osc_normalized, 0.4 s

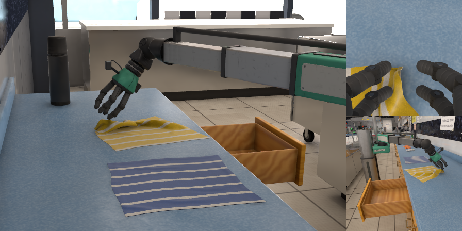R 594 -808 807, 62 5 -78, 14 -99 5, 31, tips 19 -23 147, 18 23 147, -18 23 147, -18 -24 146. Camera 765 644 1184, -26 -93 -26, -96 26 1

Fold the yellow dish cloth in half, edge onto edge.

[0.150, 0.061, -0.046, -0.556, 0.234, -0.188, 0.52, 0.000, 0.000, 0.000, 0.000, 0.000, 0.000, 0.000, 0.000, 0.000, 0.000, 0.000, 0.000]
